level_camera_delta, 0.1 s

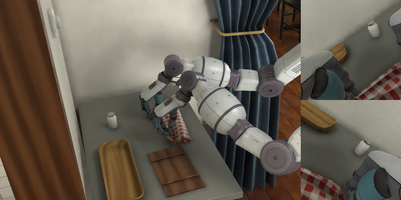R -78 1042 1581, 0 100 0, -98 0 -19, 0, tips 21 52 153, 32 64 155, 6 55 151. L -17 1006 1396, 0 100 -1, 98 0 20, 0, tips 16 -50 153, 30 -61 154, 5 -64 155. Base. Camera 1912, -4 52 85, 100 9 0

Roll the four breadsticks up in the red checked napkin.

R504497502500499500500t504531487i496476489m501496498 L499501500t508468486i499521490m501512494
